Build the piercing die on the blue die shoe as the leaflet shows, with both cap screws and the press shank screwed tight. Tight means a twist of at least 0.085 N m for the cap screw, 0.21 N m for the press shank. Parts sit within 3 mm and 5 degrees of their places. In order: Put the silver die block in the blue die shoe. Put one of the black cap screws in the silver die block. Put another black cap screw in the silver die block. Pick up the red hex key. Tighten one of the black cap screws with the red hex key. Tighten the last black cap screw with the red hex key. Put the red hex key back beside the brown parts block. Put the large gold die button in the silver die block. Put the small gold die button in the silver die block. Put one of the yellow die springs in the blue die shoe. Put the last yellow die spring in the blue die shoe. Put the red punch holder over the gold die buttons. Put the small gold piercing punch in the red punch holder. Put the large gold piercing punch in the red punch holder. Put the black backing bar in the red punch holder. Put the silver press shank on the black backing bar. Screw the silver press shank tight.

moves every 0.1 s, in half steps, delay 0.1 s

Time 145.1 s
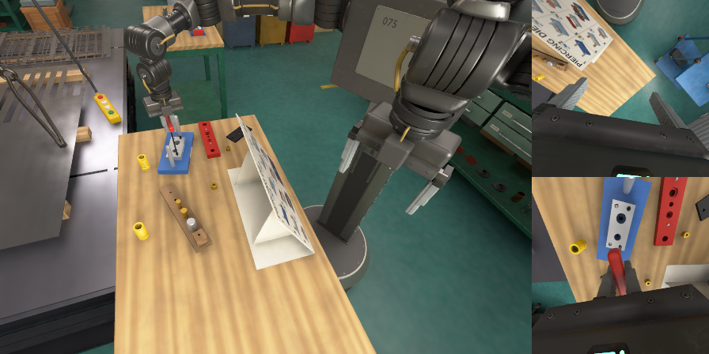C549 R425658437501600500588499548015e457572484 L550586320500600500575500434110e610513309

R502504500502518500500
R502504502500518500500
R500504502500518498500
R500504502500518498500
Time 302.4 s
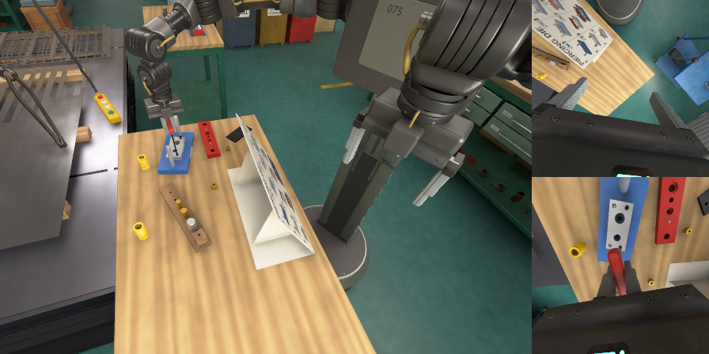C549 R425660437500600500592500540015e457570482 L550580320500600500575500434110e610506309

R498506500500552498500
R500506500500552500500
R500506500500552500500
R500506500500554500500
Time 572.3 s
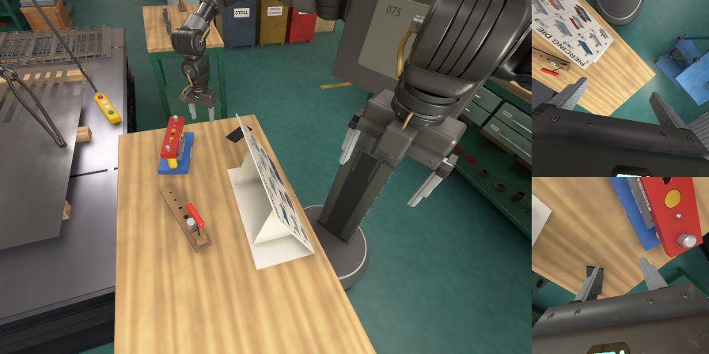C549 R449670469500600500404500526064e468565514 L549581321500600500574500433110e608508308

R566520532500522500500
R566520534500522500500
R566520534500522498500
R566520534500522500504
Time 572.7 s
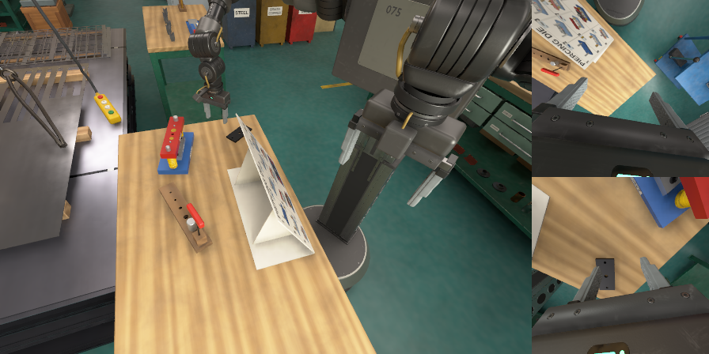C549 R461673475500600500408500540067e471565520 L549581321500600500574500433110e609508308

R564522532500522500500
R564526532500522500500
R557534529500518500500
R553542528500514500500
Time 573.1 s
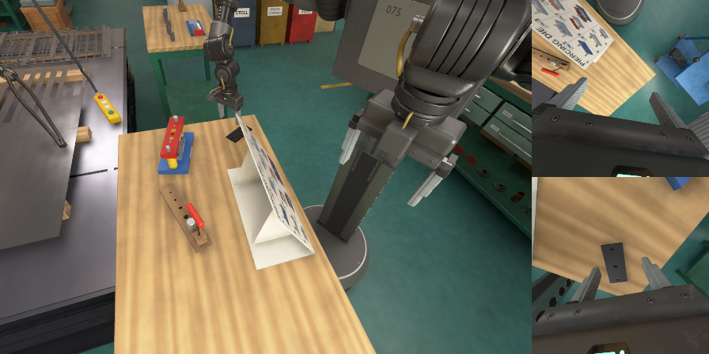C549 R474678481500600500415500553071e474564524 L549581321500600500574500433110e609508308

R544552523500512500500
R535556518
R522550511498504500500e489524480
R511542504
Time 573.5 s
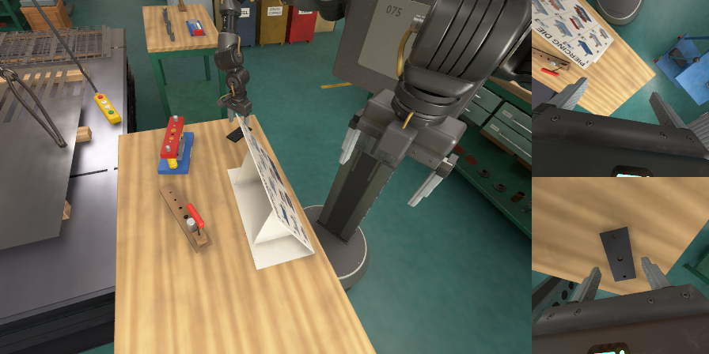C549 R482688486500600501419500559071e474568524 L549581321500600500574500433110e609508308

R502524498
hold
hold
hold
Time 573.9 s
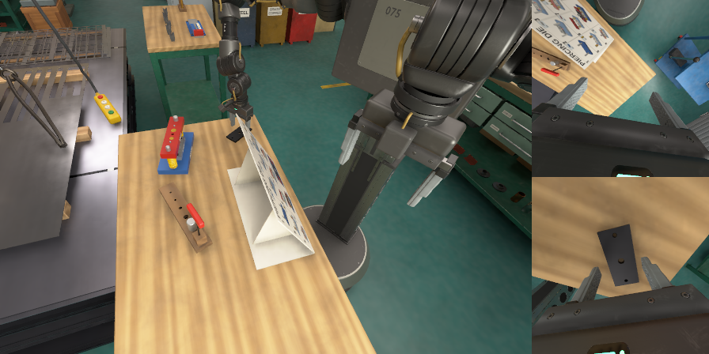C549 R482693486500600500419500559071e472571521 L549581321500600500574500433110e609508309

hold
hold
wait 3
R500500500500500500492
R498504500
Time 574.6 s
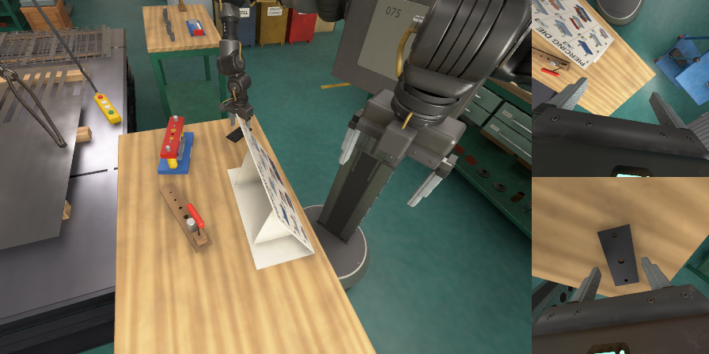C549 R482693486500600500419500559071e472570521 L549581321500600500574500433110e609508309

R498508500
R498512498
R498512498
R496512499
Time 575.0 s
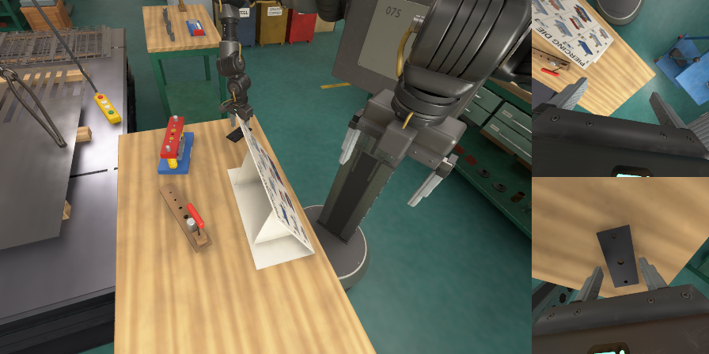C549 R482694486500600500419500559063e472571520 L549581321500600500574500433110e609508309

R498512500
R498512500
R498512500
R498510500
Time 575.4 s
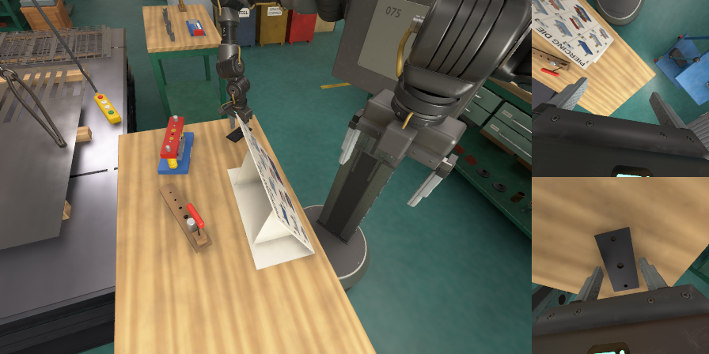C549 R482696486500600500419500559063e471573518 L549581321500600500574500433110e609508309

R500508500
R502506500
hold
R502502500
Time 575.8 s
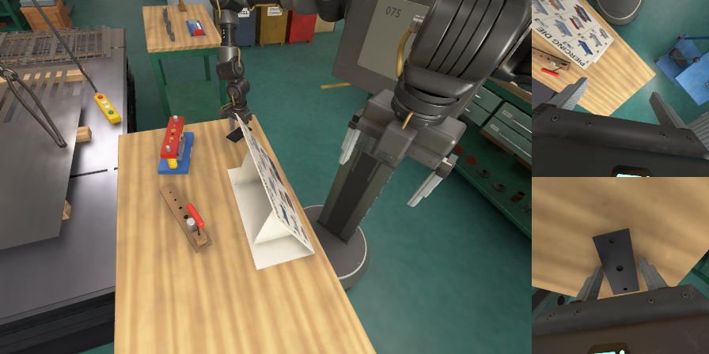C549 R481698486500600500419500559063e471574518 L549581321500600500574500433110e609508309

R500502500
hold
R500502502
R500502502
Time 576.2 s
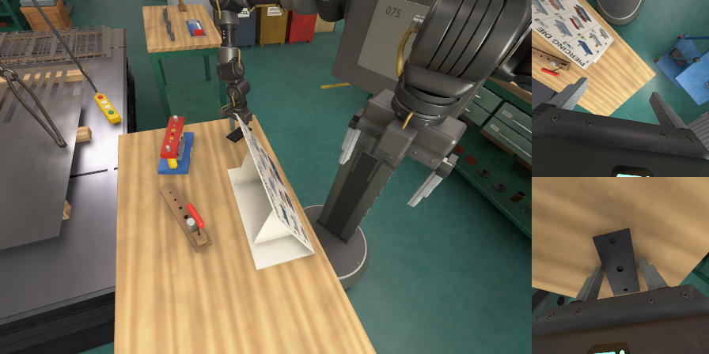C549 R481699486500600500419500559063e471575517 L549581321500600500574500433110e609508309

R500504500
hold
R500502500
R500502500
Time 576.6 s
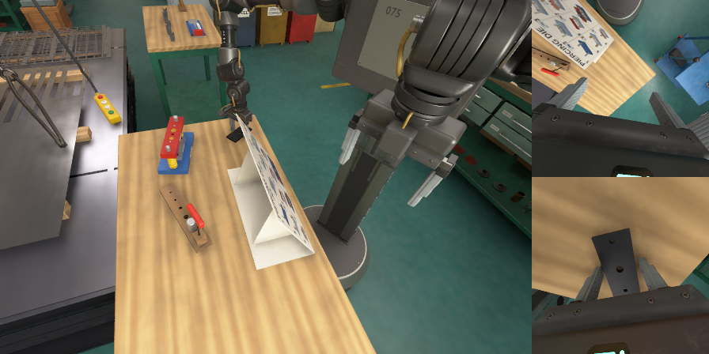C549 R481699486500600500419500559063e471575517 L549581321500600500574500433110e609508309

hold
R500502500
R500500500
hold
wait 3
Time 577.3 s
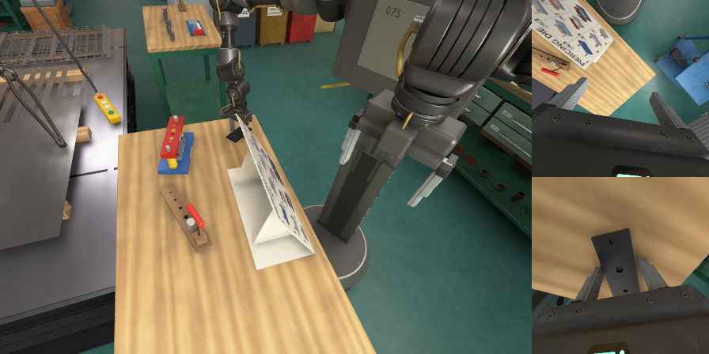C549 R481699486500600500419500559063e471575517 L549581321500600500574500433110e609508309

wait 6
R500500500500500500460
R500500500500500500460
R500500500500500500460
R500500500500500500460
R500500500500500500490
R500500500500500500490
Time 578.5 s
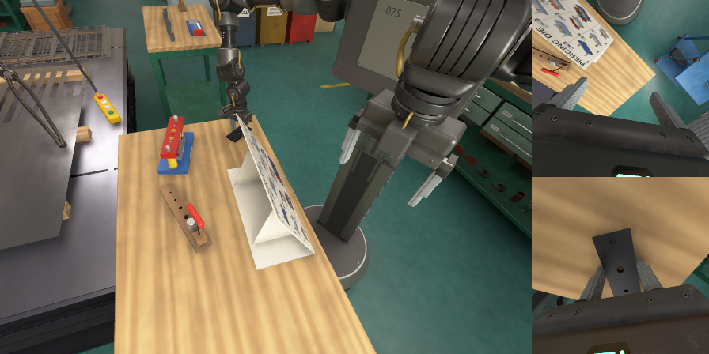C549 R481699486500600500419500559054e471575517 L549581321500600500574500433110e609508309

R500500500500500500490
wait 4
R502498500
hold
R502496500
R502494500
R502492500
R502490500
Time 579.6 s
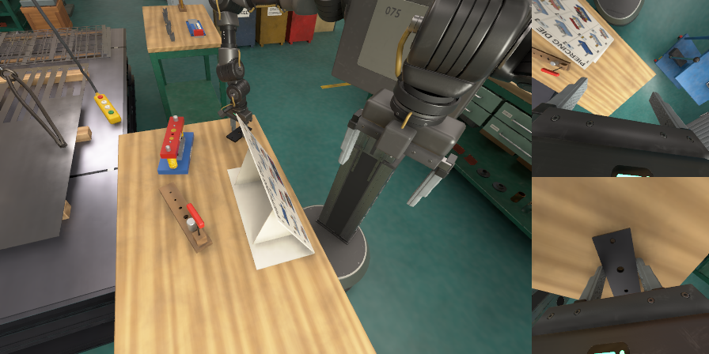C549 R481699486500600500419500559054e471575517 L549581321500600500574500433110e609508309

R500488500
R500488500
R500486500
R500484500
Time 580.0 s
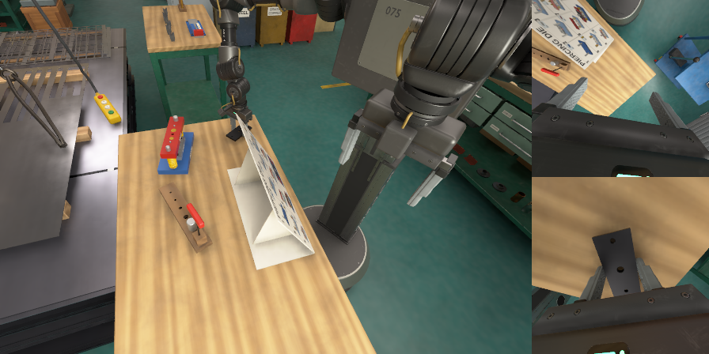C549 R481697486500600500419500559054e471574518 L549581321500600500574500433110e609508309

R500480500
R500482500
R500488500
R502494498
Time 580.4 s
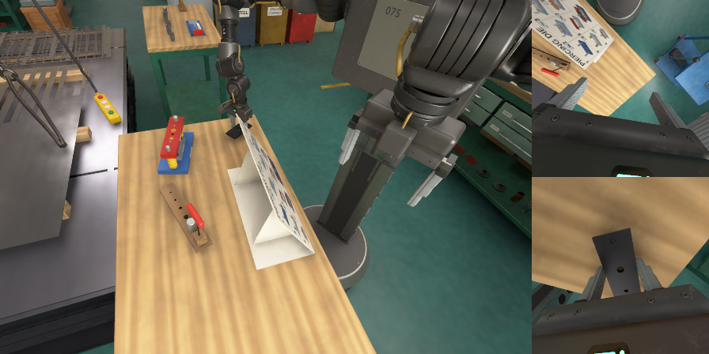C549 R481695486500600500419500559054e472572520 L549581321500600500574500433110e609508309

hold
hold
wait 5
R500496500
R500492500
